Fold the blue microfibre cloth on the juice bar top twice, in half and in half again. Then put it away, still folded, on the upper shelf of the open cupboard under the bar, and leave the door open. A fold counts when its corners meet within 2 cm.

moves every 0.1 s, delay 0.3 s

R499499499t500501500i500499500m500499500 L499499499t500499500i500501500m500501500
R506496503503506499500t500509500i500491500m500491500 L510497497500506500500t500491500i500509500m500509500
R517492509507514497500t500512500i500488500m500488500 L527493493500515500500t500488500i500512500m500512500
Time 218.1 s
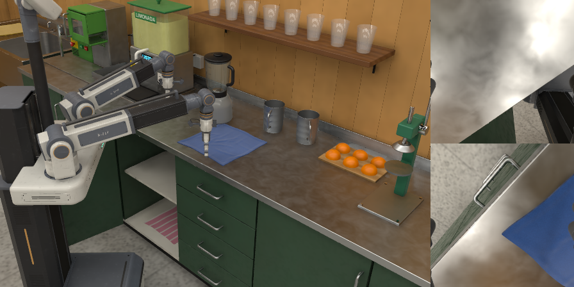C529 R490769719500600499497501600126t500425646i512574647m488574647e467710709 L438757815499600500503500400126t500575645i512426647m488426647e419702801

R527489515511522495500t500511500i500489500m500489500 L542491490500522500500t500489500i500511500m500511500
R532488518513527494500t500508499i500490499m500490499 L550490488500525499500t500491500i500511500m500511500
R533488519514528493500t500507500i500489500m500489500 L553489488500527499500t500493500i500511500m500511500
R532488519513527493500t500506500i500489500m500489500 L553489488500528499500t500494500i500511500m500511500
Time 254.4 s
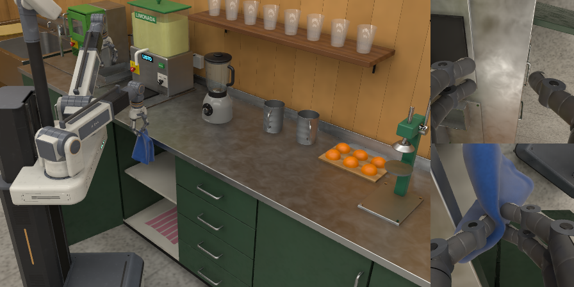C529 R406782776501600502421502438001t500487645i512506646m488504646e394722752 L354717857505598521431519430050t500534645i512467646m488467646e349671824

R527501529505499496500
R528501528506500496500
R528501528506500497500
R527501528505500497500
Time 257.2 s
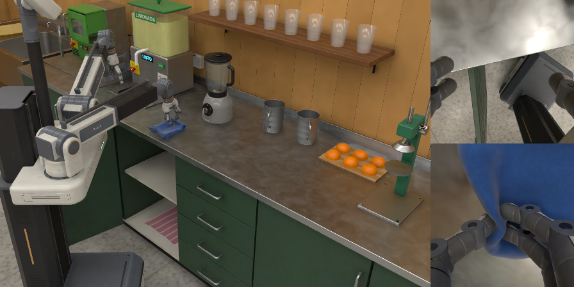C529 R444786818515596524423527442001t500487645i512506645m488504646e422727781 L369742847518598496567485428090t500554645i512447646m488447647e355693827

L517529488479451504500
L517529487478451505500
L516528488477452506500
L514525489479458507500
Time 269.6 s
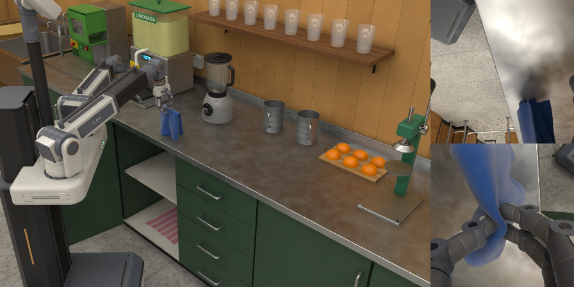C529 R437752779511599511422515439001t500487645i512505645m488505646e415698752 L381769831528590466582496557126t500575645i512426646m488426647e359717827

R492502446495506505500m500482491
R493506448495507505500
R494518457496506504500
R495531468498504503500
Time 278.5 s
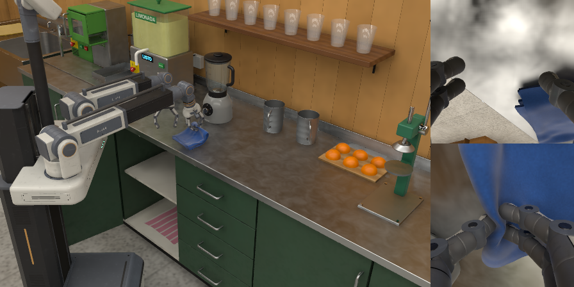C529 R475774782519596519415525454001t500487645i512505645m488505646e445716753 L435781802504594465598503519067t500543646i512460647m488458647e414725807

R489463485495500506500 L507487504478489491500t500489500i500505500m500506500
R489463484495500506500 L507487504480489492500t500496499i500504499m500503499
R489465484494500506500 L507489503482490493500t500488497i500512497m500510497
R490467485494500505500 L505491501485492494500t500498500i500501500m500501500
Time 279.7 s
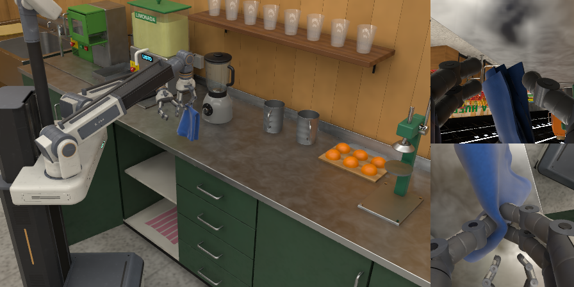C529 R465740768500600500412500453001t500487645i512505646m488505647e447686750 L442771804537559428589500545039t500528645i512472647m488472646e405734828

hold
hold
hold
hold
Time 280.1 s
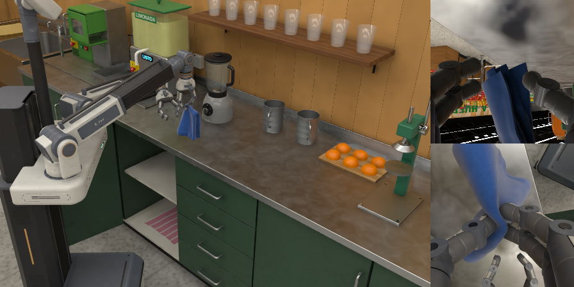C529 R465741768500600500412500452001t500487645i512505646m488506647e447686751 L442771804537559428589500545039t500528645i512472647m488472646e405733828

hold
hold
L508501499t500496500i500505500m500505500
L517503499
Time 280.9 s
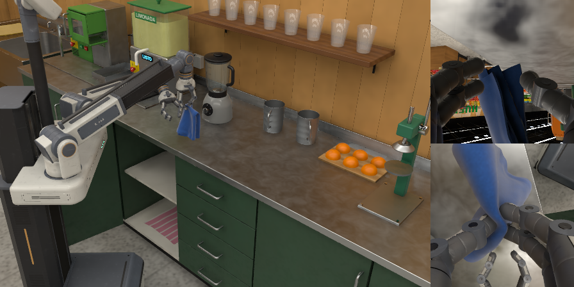C529 R465741768500600500412500452001t500487645i512505646m488506647e447686751 L448772804537559428589500545031t500525645i512476647m488476646e410735829

L508501499t500501501i500499500m500500501
L503499499
hold
hold
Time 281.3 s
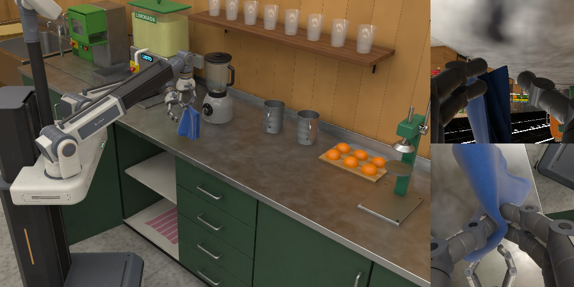C529 R465741768500600500412500452001t500487645i512505646m488506647e447686751 L454774804537559428589500545026t500522645i512479646m488479646e416736829

hold
hold
hold
hold
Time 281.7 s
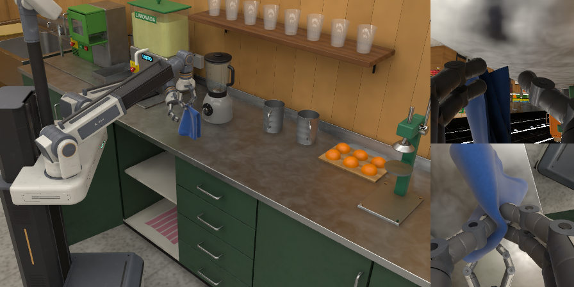C529 R465741768500600500412500452001t500487645i512505646m488506647e447686751 L455774804537559428589500545029t500524645i512477646m488477647e416736829

hold
hold
hold
hold
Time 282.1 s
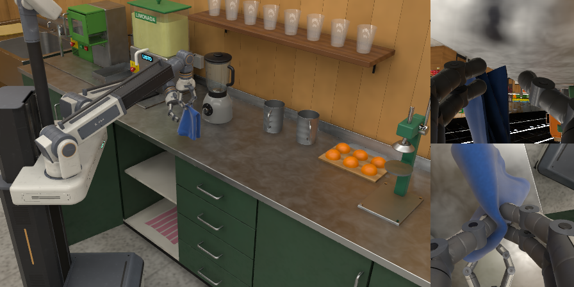C529 R465741768500600500412500452001t500487645i512505646m488506647e447686751 L455774804537559428589500545029t500524645i512477646m488477647e416736829

hold
hold
hold
hold
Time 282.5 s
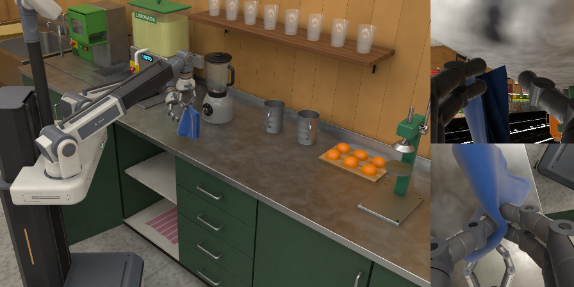C529 R465741768500600500412500452001t500487645i512505646m488506647e447686751 L455774804537559428589500545029t500524645i512477646m488477647e416736829

hold
hold
hold
hold
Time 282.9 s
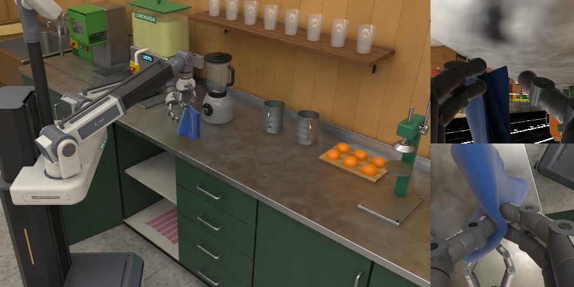C529 R465741768500600500412500452001t500487645i512505646m488506647e447686751 L455774804537559428589500545029t500524645i512477646m488477647e416736829

hold
hold
hold
hold
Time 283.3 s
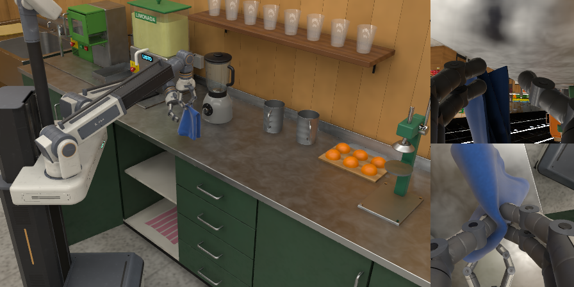C529 R465741768500600500412500452001t500487645i512505646m488506647e447686751 L455774804537559428589500545029t500524645i512477646m488477647e416736829

hold
hold
hold
hold
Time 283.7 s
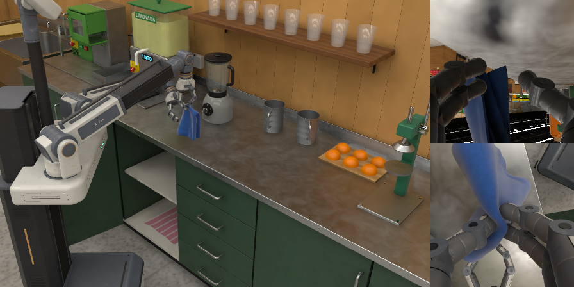C529 R465741768500600500412500452001t500487645i512505646m488506647e447686751 L455774804537559428589500545029t500524645i512477646m488477647e416736829

hold
hold
hold
hold
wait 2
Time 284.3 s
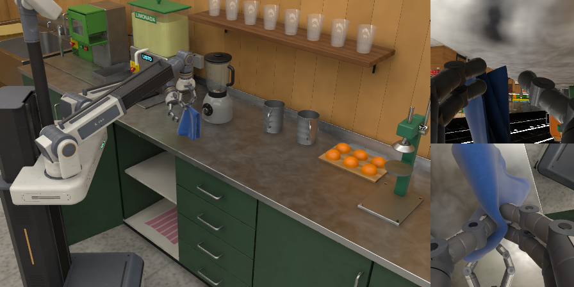C529 R465741768500600500412500452001t500487645i512505646m488506647e447686751 L455774804537559428589500545029t500524645i512477646m488477647e416736829

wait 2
L503499492
L507499485
L509499481
L509499481
L509499480
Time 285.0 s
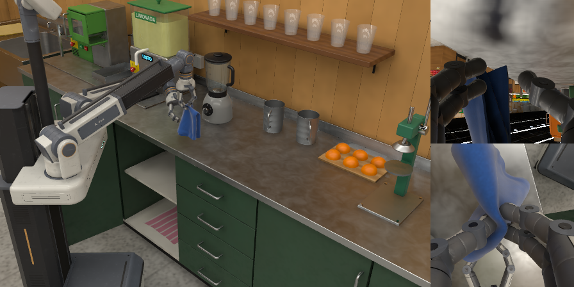C529 R465741768500600500412500452001t500487645i512505646m488506647e447686751 L456774801537559428589500545029t500524645i512477646m488477647e417736827

L509499481
L509500481
L509500481
L509499481
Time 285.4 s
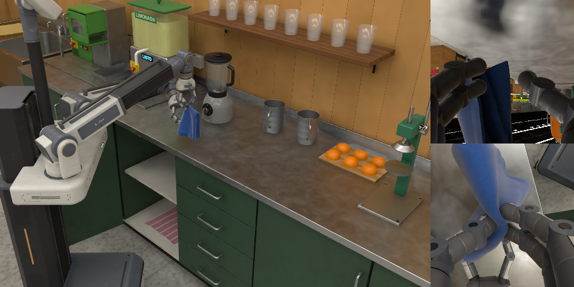C529 R465741768500600500412500452001t500487645i512505646m488506647e447686751 L460774794537559428589500545029t500524645i512477646m488477647e420736820

L508498484
L504498490499500500500
hold
hold
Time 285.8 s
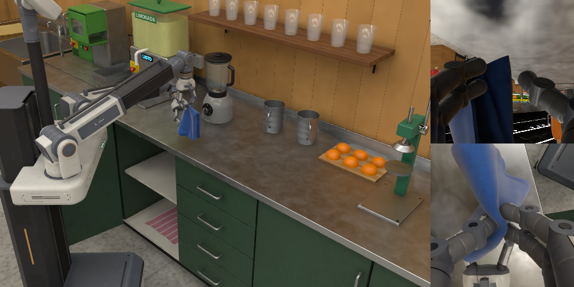C529 R465741768500600500412500452001t500487645i512505646m488506647e447686751 L464775786537559428589500545029t500524645i512477646m488477647e423736814

hold
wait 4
L502500495t500498500i500502500m500502500
L505501491t500496499m500503499
L507502489t500498500m500502500
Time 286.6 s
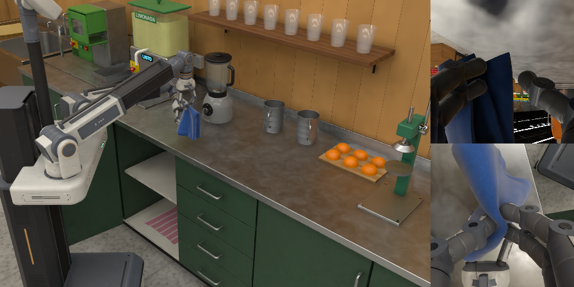C529 R465741768500600500412500452001t500487645i512505646m488506647e447686751 L465775786537558428589500545029t500524645i512477646m488477647e424737813

L506501490t500496499i500503500m500504499
L503500493t500501500i500500501m500500501
Lm500499500
Li500499500
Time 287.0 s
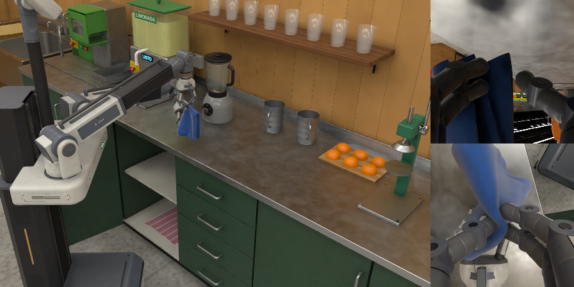C529 R465741768500600500412500452001t500487645i512505646m488506647e447686751 L467776782537558428589500545024t500521645i512479646m488480646e426738811

Lm500499500
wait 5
L503500497t500496500i500505500m500505500
L506501495
L504501495m500505500
Lt500496501i500505500m500505500
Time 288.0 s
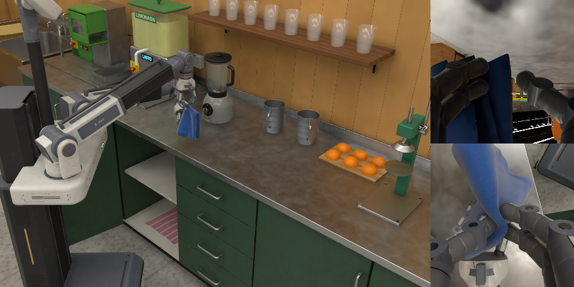C529 R465741768500600500412500452001t500487645i512505646m488506647e447686751 L468776781537558428589500545026t500522645i512479647m488479647e426738810

Lt500496501i500505500m500505500
Lt500496500i500505500m500505500
Lt500494500i500505500m500506500
Lt500494500i500505500m500506500
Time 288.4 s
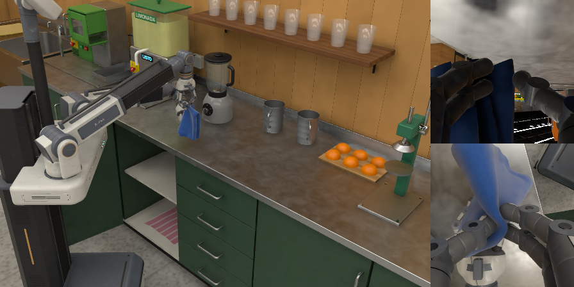C529 R465741768500600500412500452001t500487645i512505646m488506647e447686751 L470777780537558428589500545015t500517645i512485647m488485647e427738809

Lt500495500i500505500m500506500
Lt500495500i500505500m500506500
Lt500494500i500505500m500506500
Li500505500m500506500
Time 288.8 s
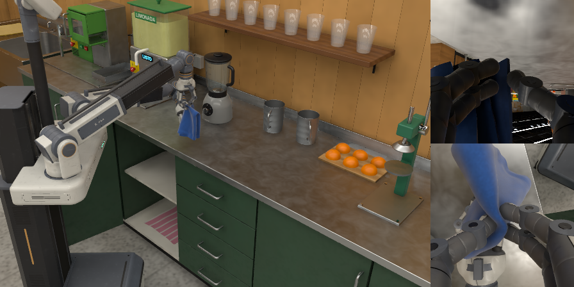C529 R465741768500600500412500452001t500487645i512505646m488506647e447686751 L469777780537558428589500545005t500512646i512490647m488490647e427738809

Lt500494500i500505500
Lt500496498i500503499m500504498
Lt500487493i500510495m500511494
Lt500479488i500516492m500518491
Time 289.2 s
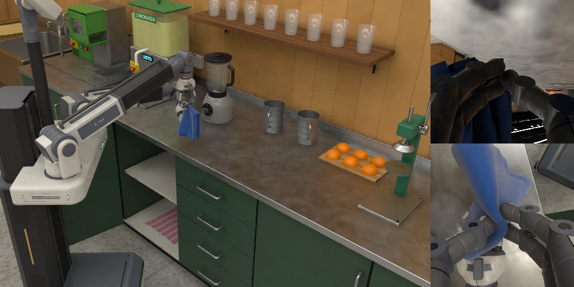C529 R465741768500600500412500452001t500487645i512505646m488506647e447686751 L469777780537558428589500545000t500506646i512495647m488496648e427738809

Lt500477487i500518491m500519490
Li500517491
hold
Lt500480488
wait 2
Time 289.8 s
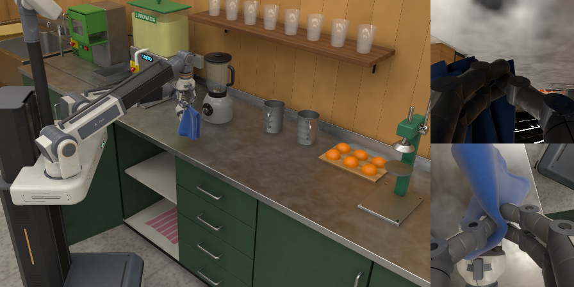C529 R465741768500600500412500452001t500487645i512505646m488506647e447686751 L469777780537558428589500545000t500502645i512499646m488499646e427738809

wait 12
L499498501500505500500t500483490i500514493m500515492
L499498502501511500500t500496496i500501497m500502497
L501499501501515500500t500513500i500486500m500489500
L502499498500517500500t500515500i500486500m500485500
L503499494500517500500t500515501i500487501m500487500
L503498490500516500500t500513501i500488501m500486500
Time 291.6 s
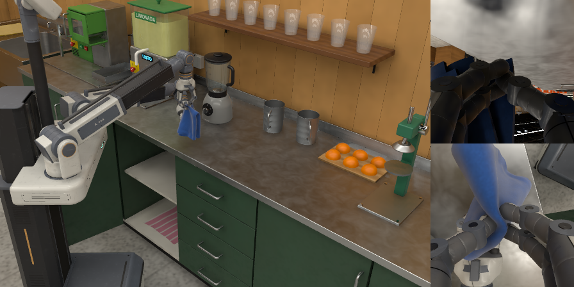C529 R465741768500600500412500452001t500487645i512505646m488506647e447686751 L469777781527559424594500533000t500504644i512496645m488497646e433738812

L503498488500510500500t500508501
L502498487m500493501
L501498487
L501498490
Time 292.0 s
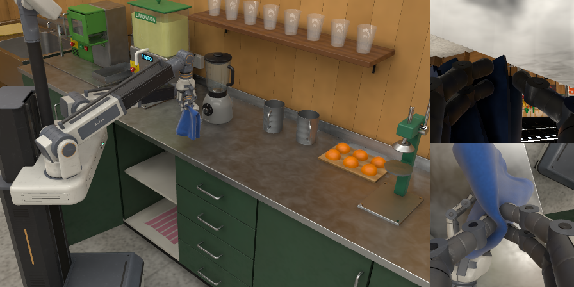C529 R465741768500600500412500452001t500487645i512505646m488506647e447686751 L471777778510559420599500513023t500521645i512481646m488481646e444738813

L501499494
L500499497
hold
hold
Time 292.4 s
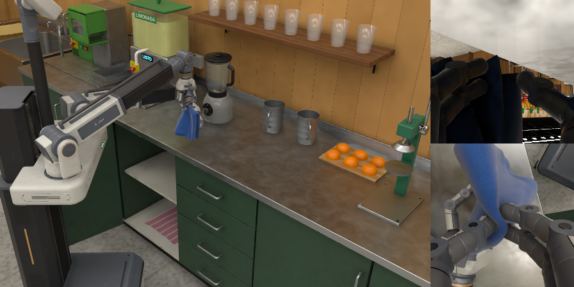C529 R465741768500600500412500452001t500487645i512505646m488506647e447686751 L471777774510559420599500512027t500523645i512478646m488478647e444738809

hold
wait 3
L498499499496500499500
L498500500493500499500
L497500500490500498500
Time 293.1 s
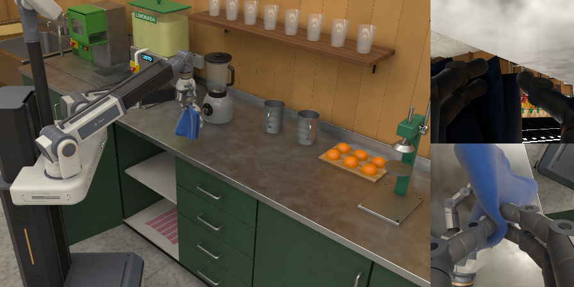C529 R465741768500600500412500452001t500487645i512505646m488506647e447686751 L471777774510559420599500512027t500523645i512478647m488478647e444739809

L497500500488500498500
L497500500489500498500
L498500499491500498500
L498499499494500498500
